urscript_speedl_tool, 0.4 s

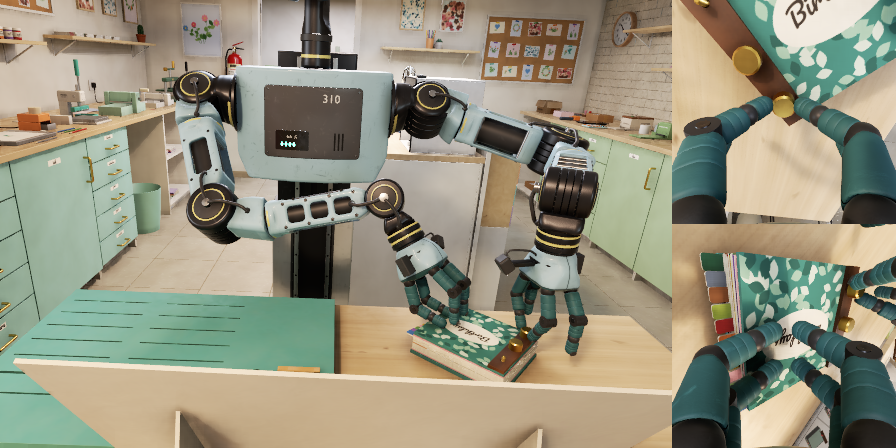R 206 387 667, 51 77 -39, 61 -64 -47, 7, tips 19 -9 129, 19 14 131, -19 14 131, -19 -9 129. L 336 380 631, 0 100 1, -19 -1 98, 16, tips 18 15 131, 19 -16 132, -19 -56 131, -19 56 131. Base. Camera 441, 1 33 94, 100 -4 0

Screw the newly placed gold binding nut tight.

speedl(in_tool([0.000, 0.000, 0.000, 0.00, 0.00, 0.00]), a=5) # right
rq_move(227) # right
set_thumb([0.000, 0.000, 0.000]) # right
set_index([0.000, 0.000, 0.000]) # right
set_middle([0.000, 0.000, 0.000]) # right
set_ring([0.000, 0.000, 0.000]) # right
speedl(in_tool([0.000, -0.013, 0.000, 0.00, 0.00, 0.74]), a=5) # left
rq_move(254) # left
set_thumb([0.000, 0.000, 0.000]) # left
set_index([0.000, 0.000, 0.000]) # left
set_middle([0.000, 0.000, 0.000]) # left
set_ring([0.000, 0.000, 0.000]) # left
set_base([0.000, 0.000, 0.000])
